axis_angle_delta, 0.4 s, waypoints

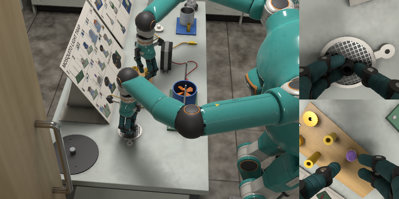R 555 -113 85, 0 0 -100, -70 71 0, 24, tips 0 -21 146, 12 21 147, -12 20 147. L 589 122 22, 0 -1 -100, -32 -95 1, 12, tips 0 15 145, 12 -14 146, -12 -15 147. Base. Camera 444 1130 1140, 5 -72 -69, -100 -8 1

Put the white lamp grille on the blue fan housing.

right gripper: 2.4; thumb: 0.0 -0.1 0.0; index: 0.0 0.0 0.0; middle: 0.0 0.0 0.0
left position: -1.1 -0.5 5.6; rotation: 0.00 -0.02 -1.00 0.7; gripper: 0.0; thumb: 0.0 -0.9 -0.4; index: 0.0 0.7 -0.2; middle: 0.0 0.8 -0.3
base: 0.0 0.0 0.0
